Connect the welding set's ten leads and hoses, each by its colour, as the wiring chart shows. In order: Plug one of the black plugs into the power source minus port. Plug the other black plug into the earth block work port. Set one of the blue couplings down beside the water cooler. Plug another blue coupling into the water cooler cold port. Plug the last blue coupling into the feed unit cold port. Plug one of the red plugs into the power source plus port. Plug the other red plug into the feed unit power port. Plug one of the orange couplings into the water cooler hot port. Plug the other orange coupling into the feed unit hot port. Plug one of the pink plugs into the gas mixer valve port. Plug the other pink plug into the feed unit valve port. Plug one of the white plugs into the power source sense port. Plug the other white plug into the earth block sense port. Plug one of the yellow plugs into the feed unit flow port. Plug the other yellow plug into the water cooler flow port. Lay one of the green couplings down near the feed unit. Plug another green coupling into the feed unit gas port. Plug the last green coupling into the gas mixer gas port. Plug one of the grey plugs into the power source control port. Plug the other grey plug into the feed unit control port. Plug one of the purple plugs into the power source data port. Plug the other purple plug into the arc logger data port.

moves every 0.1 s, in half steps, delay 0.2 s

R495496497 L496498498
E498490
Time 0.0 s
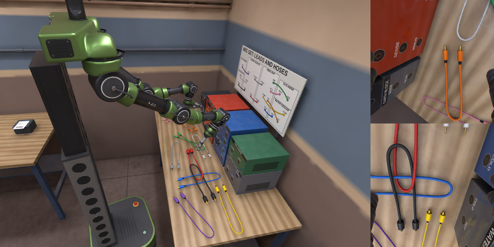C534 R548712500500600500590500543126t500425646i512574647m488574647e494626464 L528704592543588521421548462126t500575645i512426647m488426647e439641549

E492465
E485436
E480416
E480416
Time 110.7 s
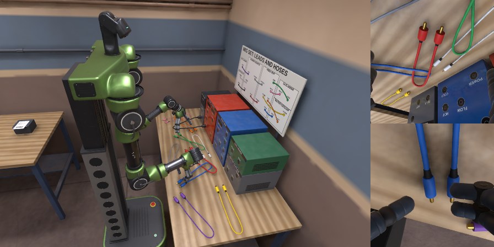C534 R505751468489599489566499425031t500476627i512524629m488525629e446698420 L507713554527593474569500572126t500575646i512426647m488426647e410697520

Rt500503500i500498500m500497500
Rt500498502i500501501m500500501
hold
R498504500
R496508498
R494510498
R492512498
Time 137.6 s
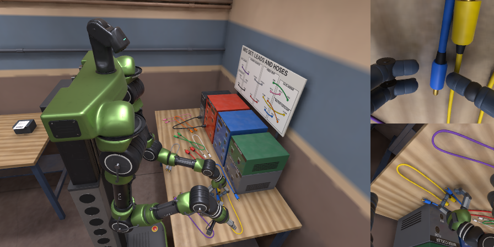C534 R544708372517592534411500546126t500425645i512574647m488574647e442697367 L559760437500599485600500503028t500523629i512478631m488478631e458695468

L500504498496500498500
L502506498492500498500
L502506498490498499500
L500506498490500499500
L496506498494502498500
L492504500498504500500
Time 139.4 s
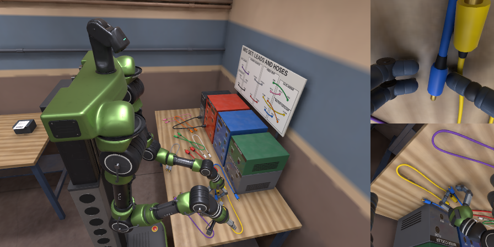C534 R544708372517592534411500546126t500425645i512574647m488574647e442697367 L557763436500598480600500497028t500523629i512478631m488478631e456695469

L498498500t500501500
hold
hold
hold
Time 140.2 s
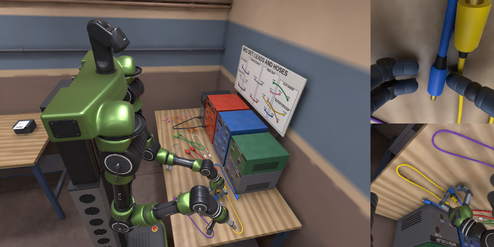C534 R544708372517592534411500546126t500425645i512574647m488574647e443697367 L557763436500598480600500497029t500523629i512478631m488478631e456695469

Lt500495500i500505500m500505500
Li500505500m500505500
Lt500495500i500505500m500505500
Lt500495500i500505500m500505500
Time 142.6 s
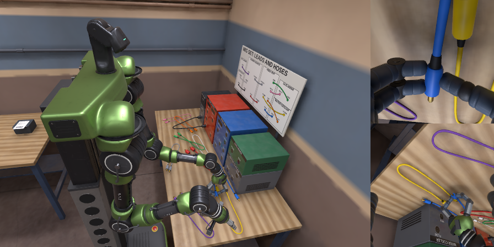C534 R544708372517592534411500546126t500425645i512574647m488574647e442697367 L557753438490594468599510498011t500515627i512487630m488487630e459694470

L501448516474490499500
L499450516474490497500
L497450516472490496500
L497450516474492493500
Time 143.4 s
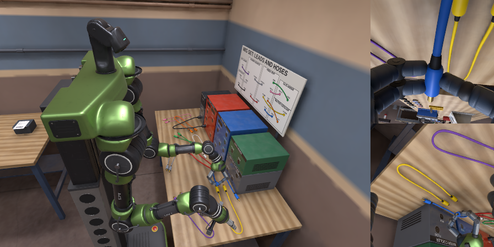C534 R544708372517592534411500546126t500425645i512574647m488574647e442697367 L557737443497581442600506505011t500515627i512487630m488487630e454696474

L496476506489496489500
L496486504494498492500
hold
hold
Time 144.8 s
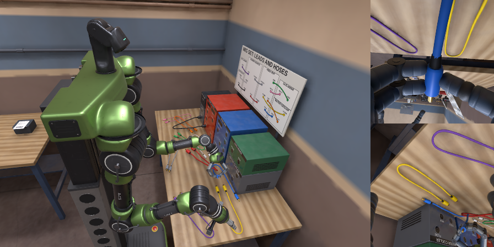C534 R544708372517592534411500546126t500425645i512574647m488574647e442697367 L557724447503570429600503508011t500515627i512487630m488487630e452696477

L496416532472494502500
L496414532472494502500
L496414530474494501500
L496414530474494499500
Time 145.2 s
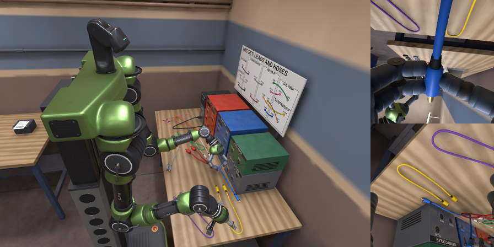C534 R544708372517592534411500546126t500425645i512574647m488574647e442697367 L557711452505559419599506510011t500515627i512487630m488487630e454696479

L496414528474494499500
L494414528476494499500
L494414528478494499500
L496414528480496499500
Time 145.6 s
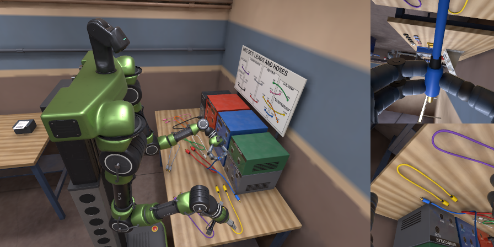C534 R544708372517593534411500546126t500425645i512574647m488574647e442697367 L556697457508546412599507513011t500515627i512487630m488487630e455695481

L498414528482494499500
L497412526482494499500
L495412526484494497500
L495412526486494497500
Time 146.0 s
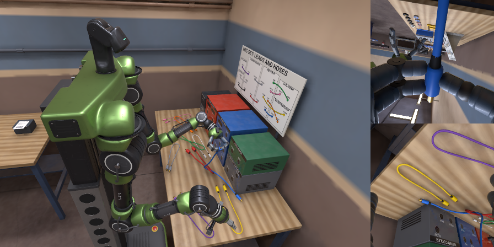C534 R544708372517593534411500546126t500425645i512574647m488574647e442697367 L556683461511536408598509515011t500515627i512487630m488487630e458694483

L495412526488494497500
L495414526488494497500
L495414524490496497500
L495414526490496497500
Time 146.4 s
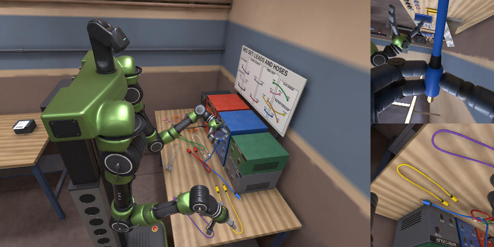C534 R544708372517593534411500546126t500425645i512574647m488574647e442697367 L556669465515529405598508518011t500515627i512487630m488487630e461693486

L497412524490494495500
L497412526490494495500
L495412526490494495500
L493412526490494493500
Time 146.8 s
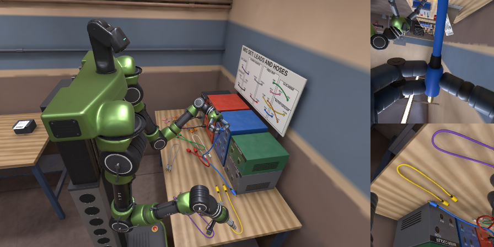C534 R544708372517593534411500546126t500425645i512574647m488574647e442697367 L556655470519523404598507521011t500515627i512487630m488487630e465691490

L493412524488494493500
L493410526488494493500
L493412526490494493500
L493414526490494493500
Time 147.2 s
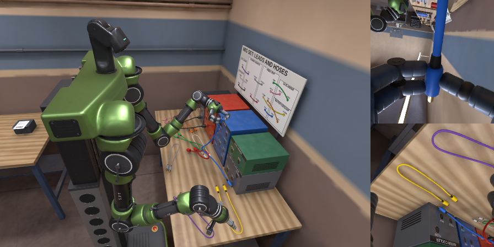C534 R544708372517593534411500546126t500425645i512574647m488574647e442697367 L555641474523516404597505524011t500515627i512487630m488487630e470689494

L495420522492496492500
L495428520492496492500
L497444514494498492500
L497460510496498492500
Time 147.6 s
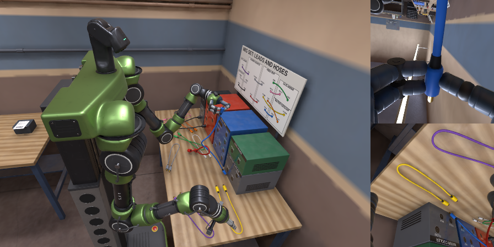C534 R544708372517593534411500546126t500425645i512574647m488574647e442697367 L555628478526510404596503526011t500515627i512487630m488487630e474685498

L496476504
hold
hold
hold
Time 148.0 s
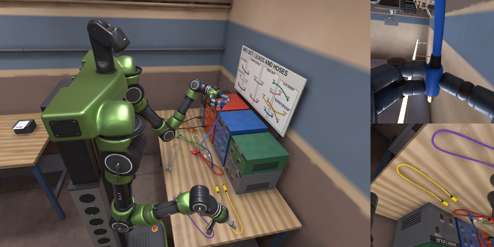C534 R544708372517593534411500546126t500425645i512574647m488574647e442697367 L555622480527507404596500527011t500515627i512487630m488487630e476684500

hold
hold
hold
L498498496
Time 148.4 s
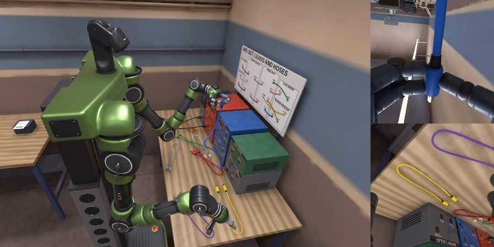C534 R544708372517593534411500546126t500425645i512574647m488574647e442697367 L555621480527507404596500527011t500515627i512487630m488487630e476684500

hold
hold
hold
hold
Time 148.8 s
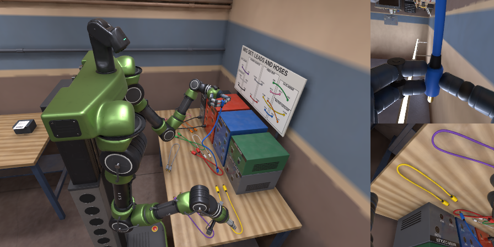C534 R544708372517593534411500546126t500425645i512574647m488574647e442697367 L555621480527507404596500527011t500515627i512487630m488487630e476684500

hold
hold
hold
hold
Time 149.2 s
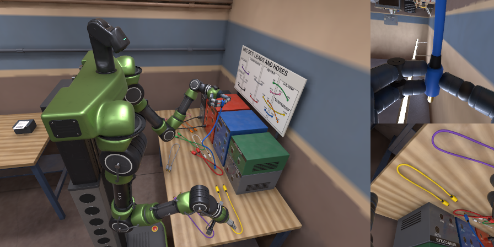C534 R544708372517593534411500546126t500425645i512574647m488574647e442697367 L555621480527507404596500527011t500515627i512487630m488487630e476684500

hold
hold
hold
hold
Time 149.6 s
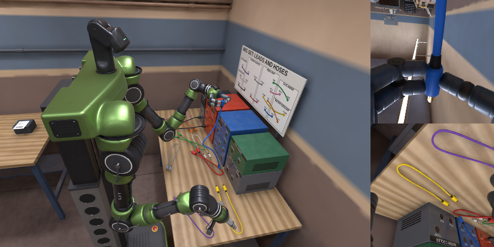C534 R544708372517593534411500546126t500425645i512574647m488574647e442697367 L555621480527507404596500527011t500515627i512487630m488487630e476684500

hold
hold
hold
hold
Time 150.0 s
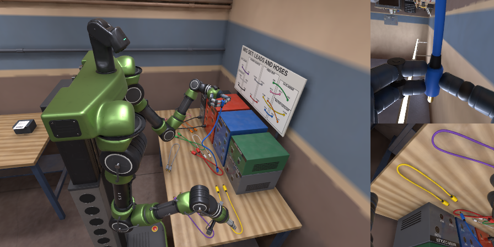C534 R544708372517593534411500546126t500425645i512574647m488574647e442697367 L555621480527507404596500527011t500515627i512487630m488487630e476684500

hold
hold
hold
hold
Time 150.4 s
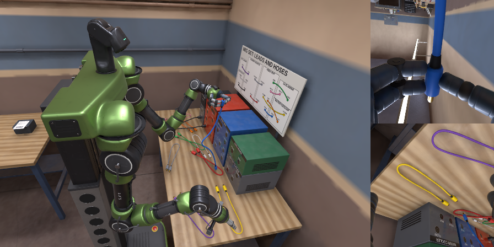C534 R544708372517593534411500546126t500425645i512574647m488574647e442697367 L555621480527507404596500527011t500515627i512487630m488487630e476684500

hold
hold
hold
hold
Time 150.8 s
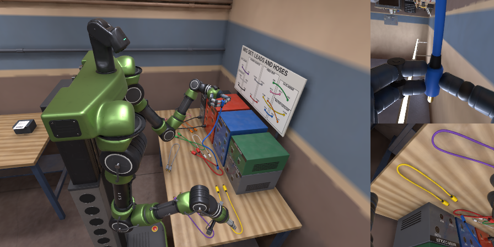C534 R544708372517593534411500546126t500425645i512574647m488574647e442697367 L555621480527507404596500527011t500515627i512487630m488487630e476684500

hold
hold
hold
hold
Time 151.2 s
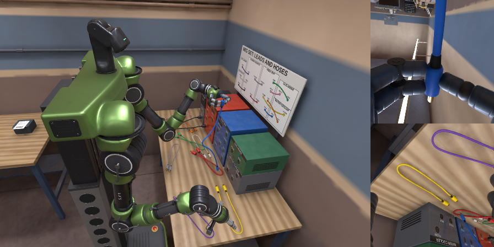C534 R544708372517593534411500546126t500425645i512574647m488574647e442697367 L555621480527507404596500527011t500515627i512487630m488487630e476684500

hold
L498492498506498502500
L498482496510496503500
L500464492514494505500
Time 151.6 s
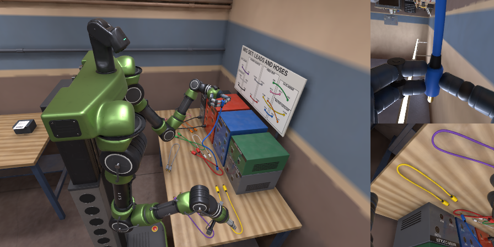C534 R544708372517593534411500546126t500425645i512574647m488574647e442697367 L555621480528508404596500528011t500515627i512487630m488487630e476684500

L501448486516490505500
L505436482516484505500
L507432478516478505500
L507442476516472505500
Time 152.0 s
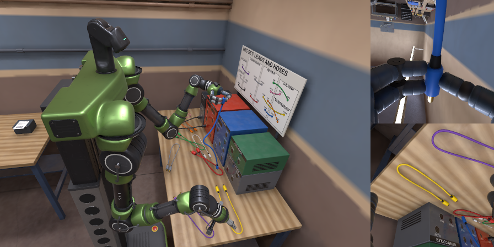C534 R544708372517593534411500546126t500425645i512574647m488574647e442697367 L556615478532516407595500532011t500515627i512487630m488487630e483679502

L507458474516470507500
L507474474514468507500
L505484474512468507500
L505490476512468505500
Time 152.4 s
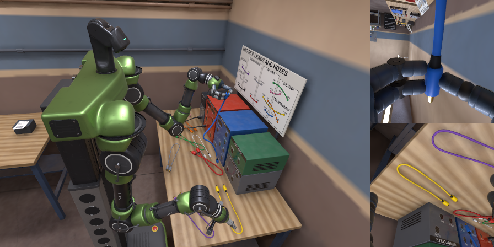C534 R544708372517593534411500546126t500425645i512574647m488574647e442697367 L558608475545526415588500547011t500515627i512487630m488487630e490674501

L505494476510466505500
L505494476510466505500
L505494474508466506500
L507494476506468506500
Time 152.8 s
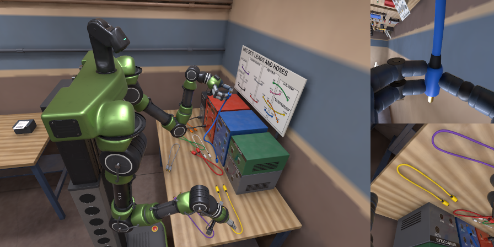C534 R544708372517593534411500546126t500425645i512574647m488574647e442697367 L559607471559532426578500562011t500515627i512487630m488487630e495673495

L507496476504468506500
L505496476504468506500
L503496476504468504500
L501498476502466502500
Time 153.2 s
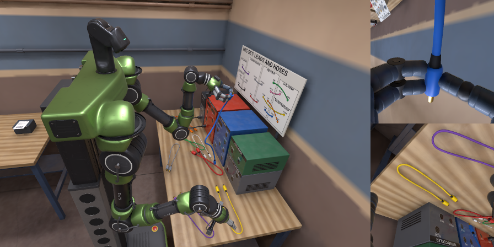C534 R544708372517593534411500546126t500425645i512574647m488574647e442697367 L561606468570536438566500575011t500515627i512487630m488487630e499671487

L497500476502466502500
L495502476500466500500
L493502476500468498500
L491504476500468496500
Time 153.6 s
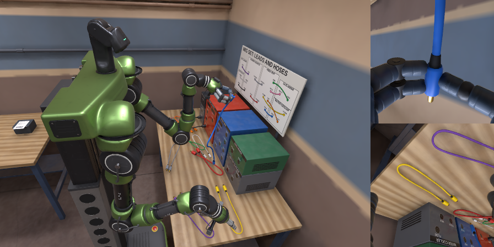C534 R544708372517593534411500546126t500425645i512574647m488574647e442697367 L562607464580537453551500586010t500515627i512487630m488487630e500671475

L489504477498468496500
L489506477498466496500
L489504477498466494500
L489506477498466492500i500513492
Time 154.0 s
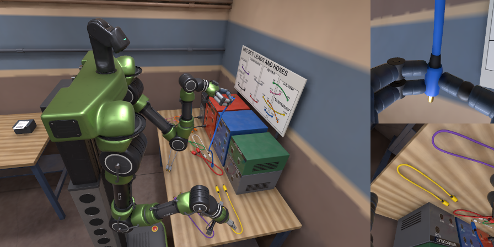C534 R544708372517593534411500546126t500425645i512574647m488574647e442697367 L561607461588535467535500594010t500514627i512487630m488487630e497673464

L489506477497468490500
L489506479499468488500
L489506479499468488500
L489506479499466488500
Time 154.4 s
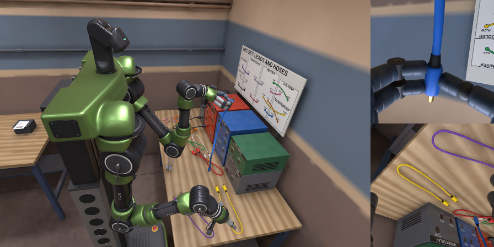C534 R544708372517593534411500546126t500425645i512574647m488574647e442697367 L560608457594530483518500598010t500514627i512487630m488487630e491676454

L489506479499466486500
L491504478501470486500
L491504480501474484500
L493502486501480484500
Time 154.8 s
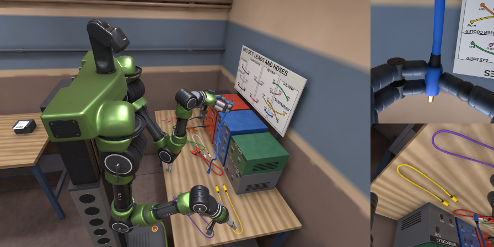C534 R544708372517593534411500546126t500425645i512574647m488574647e442697367 L559609454597524500500500600010t500514627i512487630m488487630e484679447

L494504492501486484500
L496502496501492488500
hold
hold
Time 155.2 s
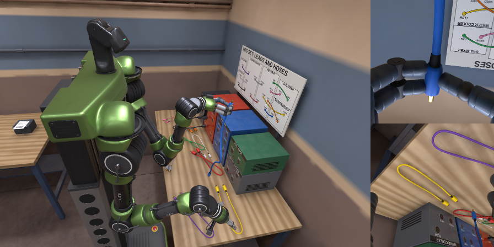C534 R544708372517592534411500546126t500425645i512574647m488574647e442697367 L558610452598515510490500600010t500514627i512487630m488487630e479682446

hold
hold
hold
L496498502
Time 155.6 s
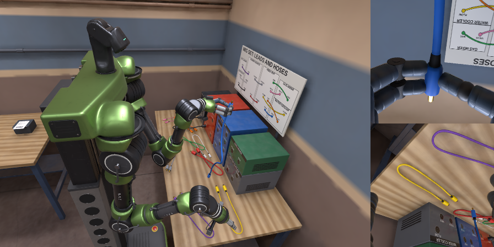C534 R544708372517592534411500546126t500425645i512574647m488574647e443697367 L558610452598514510490499599010t500514627i512487630m488487630e478682446

L496498504
L494498506
hold
hold
